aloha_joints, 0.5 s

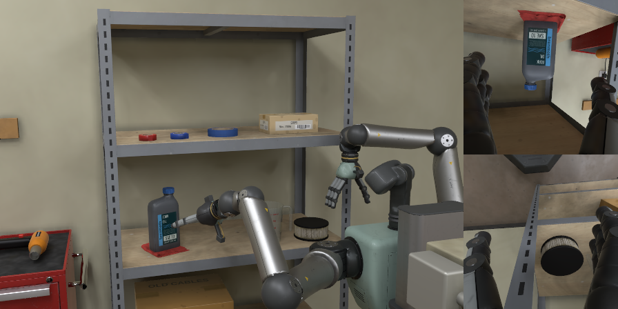R joints 169 3 -105 91 -85 79 80, 303 36 189, 0 0 -100, 0 100 0, 126, tips 0 -75 145, 23 74 147, 0 74 147, -23 74 147. L joints 88 137 -36 127 -67 16 26, 300 602 169, 85 28 -44, -31 95 0, 126, tips 0 76 145, 23 -74 147, 0 -74 147, -23 -74 147. Torso joints 505. Camera -1202 902 623, 95 -27 -15, -27 -96 -1
[1.529, 2.394, -0.624, 2.212, -1.165, 0.275, 0.451, 1.00, 0.000, 0.076, 0.145, 0.023, -0.074, 0.147, 0.000, -0.074, 0.147, -0.023, -0.074, 0.147, 2.948, 0.046, -1.840, 1.582, -1.480, 1.372, 1.390, 1.00, 0.000, -0.075, 0.145, 0.023, 0.074, 0.147, 0.000, 0.074, 0.147, -0.023, 0.074, 0.147, 0.505]

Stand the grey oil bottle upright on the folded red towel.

done
